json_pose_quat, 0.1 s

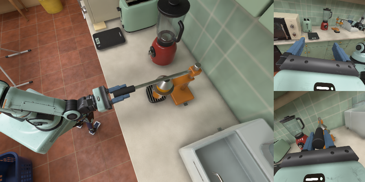R 161 -555 253, 69 -72 4, -70 -69 -19, 32. L 236 279 298, 49 -86 -14, -87 -48 -9, 94. Camera -22 -705 753, 37 19 -91, 41 -91 -3
{"right": {"position": [0.161, -0.555, 0.253], "rotation": [0.219, 0.609, -0.330, 0.687], "gripper": 0.032}, "left": {"position": [0.236, 0.279, 0.298], "rotation": [0.302, 0.634, -0.408, 0.583], "gripper": 0.094}}

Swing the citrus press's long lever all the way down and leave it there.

{"right": {"position": [0.162, -0.557, 0.249], "rotation": [0.219, 0.611, -0.331, 0.685], "gripper": 0.000}, "left": {"position": [0.237, 0.278, 0.299]}}
